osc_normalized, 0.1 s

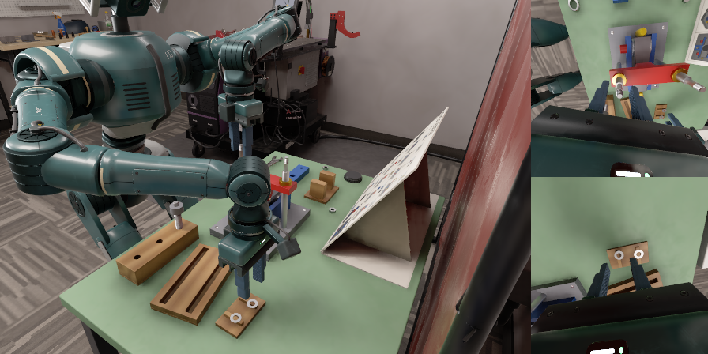R 582 -228 71, 0 0 -100, -1 -100 0, 36. L 393 5 199, 1 0 -100, 95 -31 1, 37. Base. Camera 827 -572 522, -47 74 -49, 84 54 1

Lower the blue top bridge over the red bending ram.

[0.000, 0.000, 0.000, 0.000, 0.000, 0.000, 0.34, 0.008, 0.042, 0.044, 0.003, 0.016, 0.027, 0.28, 0.000, 0.000, 0.000]
